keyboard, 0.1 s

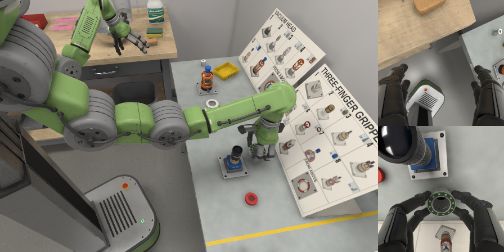R 241 638 430, 0 100 0, -9 0 100, 37, tips 19 -25 146, 18 28 146, -18 29 146, -18 -28 146. L -273 551 958, 31 94 17, 92 -25 -31, 126, tips 18 74 147, 18 -74 147, -18 -74 147, -18 74 147. Base. Camera 690, 0 76 65, 100 0 0

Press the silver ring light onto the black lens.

R> r5 x15
